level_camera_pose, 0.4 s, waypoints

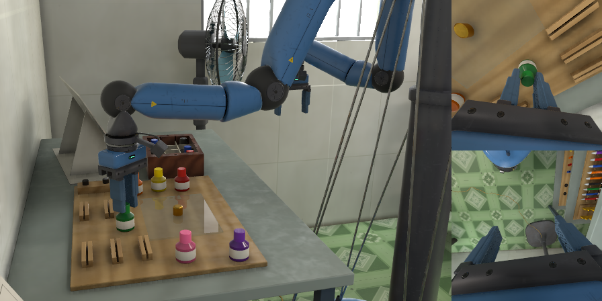R 225 377 1709, 0 100 0, -92 0 -38, 94. L -209 428 1013, 0 100 0, -53 0 -85, 26. Base. Camera 496, 0 29 96, 100 -1 0
R556594677500600500408500462094 L448607503500600500447500415026 B500500500

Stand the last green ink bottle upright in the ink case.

L448606503500600500447500415000
